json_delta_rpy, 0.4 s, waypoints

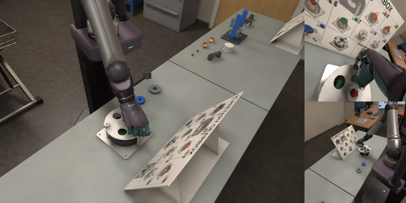R 533 -97 865, 0 0 -100, 100 1 0, 8, tips 15 31 108, 20 63 109, 6 45 69, -10 42 61, -22 41 56. Base. Camera 941 -363 1518, -56 43 -71, 56 83 7

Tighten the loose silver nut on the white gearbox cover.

{"arm": {"position": {"x": 1.7, "y": 0.6, "z": 0.4}, "rotation": {"roll": -0.2, "pitch": 0.1, "yaw": -0.2}, "grip": 0.14, "thumb": {"thumb_x": 1.6, "thumb_y": -3.9, "thumb_z": -1.3}, "index": {"index_x": -1.9, "index_y": 5.0, "index_z": -0.2}, "middle": {"middle_x": 0.0, "middle_y": 0.0, "middle_z": -0.8}, "ring": {"ring_x": 0.0, "ring_y": 0.0, "ring_z": 0.1}, "little": {"little_x": 0.6, "little_y": 0.1, "little_z": -0.7}}, "base": {"forward": -0.2, "left": -0.4, "turn_left": 0.0}}
